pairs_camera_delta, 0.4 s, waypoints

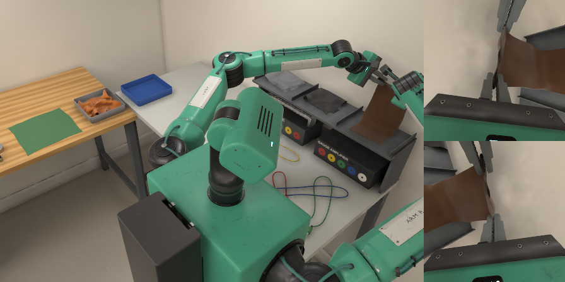R 653 -157 1218, 46 -2 89, 50 -82 -28, 2. L 596 -212 1286, 83 34 43, -48 84 26, 8. Base. Camera 1891, 0 -77 -64

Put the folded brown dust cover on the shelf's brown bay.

R: position x=+18 y=+30 z=+50 rotation rx=+0.2 ry=-4.4 rz=-4.0 grip=+1 | L: position x=+8 y=+33 z=+45 rotation rx=+0.0 ry=-5.0 rz=-4.0 grip=-2 | base forward=+0 left=+0 turn_left=+0.0
